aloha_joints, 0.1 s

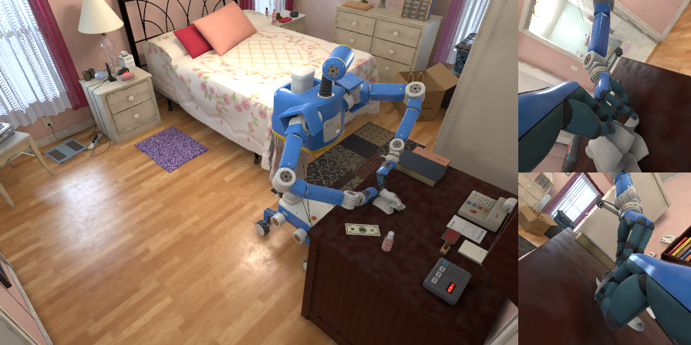R joints 32 66 -51 104 137 -33 -80, 505 -123 841, 14 50 -86, 22 83 52, 0, tips 21 44 81, 17 47 124, 6 43 74. L joints 96 47 -108 110 3 -3 71, 514 -77 907, 31 -30 -90, 3 95 -30, 0, tips 13 -40 125, 17 -52 126, 6 -45 62. Torso joints 568. Base. Camera 1011 -1387 2121, -55 51 -66, 69 72 -2
[1.673, 0.820, -1.883, 1.920, 0.045, -0.059, 1.246, 0.00, 0.013, -0.040, 0.125, 0.017, -0.052, 0.126, 0.006, -0.045, 0.062, 0.551, 1.148, -0.892, 1.818, 2.383, -0.571, -1.402, 0.00, 0.021, 0.044, 0.081, 0.017, 0.047, 0.124, 0.006, 0.043, 0.074, 0.568, 0.000, 0.000, 0.000]

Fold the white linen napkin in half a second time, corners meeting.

[1.622, 0.873, -1.840, 1.940, 0.021, -0.030, 1.225, 0.00, 0.016, -0.059, 0.118, 0.020, -0.033, 0.118, 0.006, -0.045, 0.063, 0.551, 1.146, -0.895, 1.817, 2.381, -0.571, -1.401, 0.00, 0.021, 0.045, 0.081, 0.017, 0.046, 0.124, 0.006, 0.043, 0.074, 0.568, 0.000, 0.000, 0.000]
